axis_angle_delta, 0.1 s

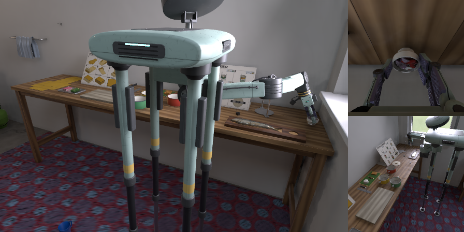R 613 -611 51, 0 -47 -88, 100 0 0, 57. Base. Camera -756 -339 548, 84 37 -40, 41 -91 2

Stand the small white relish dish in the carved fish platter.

position: -0.8 1.2 1.6; gripper: 5.3
base: 0.0 0.0 0.0
